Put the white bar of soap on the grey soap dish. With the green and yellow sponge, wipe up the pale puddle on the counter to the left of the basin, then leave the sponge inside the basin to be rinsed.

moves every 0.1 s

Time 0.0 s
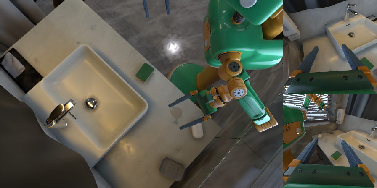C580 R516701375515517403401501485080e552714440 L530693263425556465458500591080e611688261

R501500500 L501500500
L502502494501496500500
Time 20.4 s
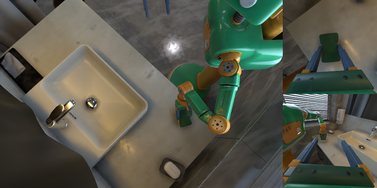C580 R516701375515517403401501485080e552714440 L553769269511588454403499476051e575701257

L502491503
L502496501
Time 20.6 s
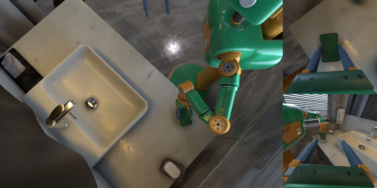C580 R516701375515517403401502485080e552714440 L553768270511588454403500476051e575700257

hold
hold
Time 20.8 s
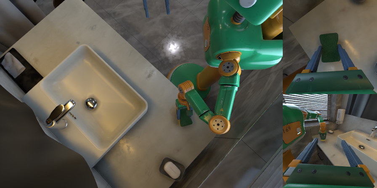C580 R516701375515517403401501485080e552714440 L553768270511588454403500475051e575700257

hold
hold
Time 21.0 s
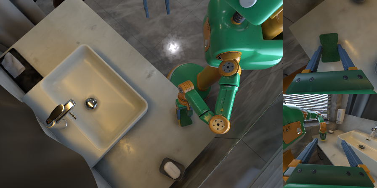C580 R516701375515517403401501485080e552714440 L553768270512588454403500475051e575700257

hold
L500500501
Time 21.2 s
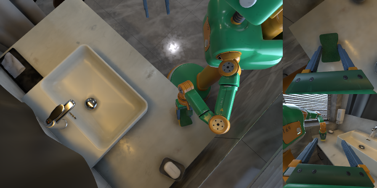C580 R516701375515517403401502485080e552714440 L553768270512588454403500475051e575700257

L500500502
hold
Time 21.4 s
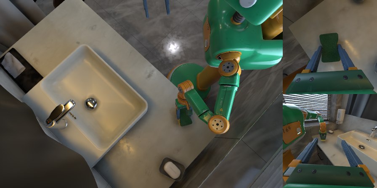C580 R516701375515517403401501485080e552714440 L553768270512588454403500475051e575701257

hold
hold
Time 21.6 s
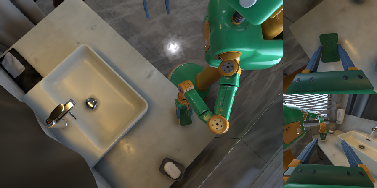C580 R516701375515517403401501485080e552714440 L553768270511588454403500475051e574701257

L496493500500504500500
L489484501500508500500
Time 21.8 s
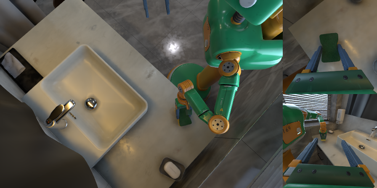C580 R516701375515517403401501485080e552714440 L551765270510588454402500479051e574700257

L482476502500512500500
L477470502500515500500
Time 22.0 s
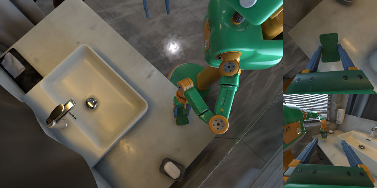C580 R516701375515517403401501485080e552714440 L547760271505588453401500489051e573699257

L474467503500517500500
L473466503500519500500
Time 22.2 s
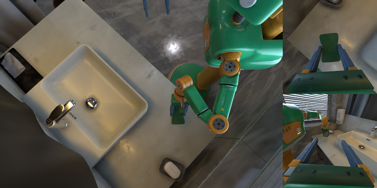C580 R516701375515517403401501485080e552714440 L541752271499588453400500502051e572698257

Re499500499 L473466503500519500500e490488502
Re499500499 L472466503500518501500e490484503
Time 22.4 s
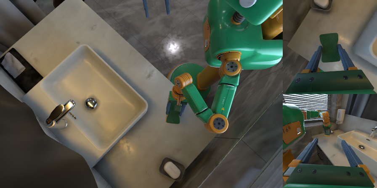C580 R516701375515517403401502485080e552714440 L535745272493589454401500516051e570696258

L471469503500518501500e491486504
L470474503500519501500
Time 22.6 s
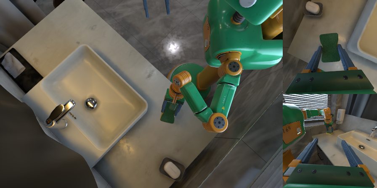C580 R516701375515517403401502485080e552714440 L528738272487589456404500528051e568692258

L467480504499519501500
L463484504499519501500
